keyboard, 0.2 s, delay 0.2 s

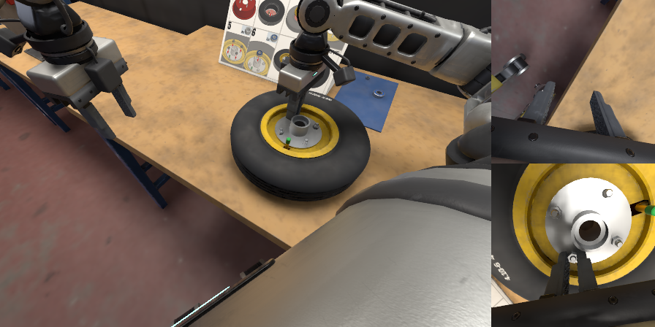R 114 319 382, 0 100 0, -64 0 -77, 12. L -234 256 283, 0 100 0, 30 0 95, 50. Base. Head -32 54. Camera 409, 0 81 59, 100 0 0

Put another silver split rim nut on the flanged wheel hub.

R> e24 x12
